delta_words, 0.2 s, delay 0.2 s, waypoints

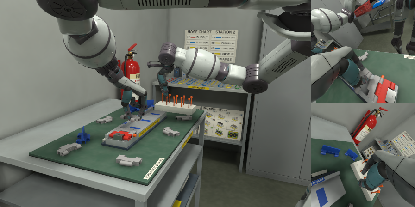R 57 279 1315, 18 98 7, -19 -4 98, 9, tips 21 37 153, 23 79 155, 8 54 93. L -79 305 959, 0 100 0, -89 0 -46, 9, tips 22 -37 153, 23 -77 155, 9 -55 79. Base. Camera 424, 0 25 97, 100 -2 0

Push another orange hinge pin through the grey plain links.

R right 14 down 4 away 78 tipaway 1 ccw 7 tipright 14 close 1t500501499i500500500m500500500 L right 16 down 11 away 22 tipaway 1 ccw 16 close 9t501491498i501509498m500501501 B500500500
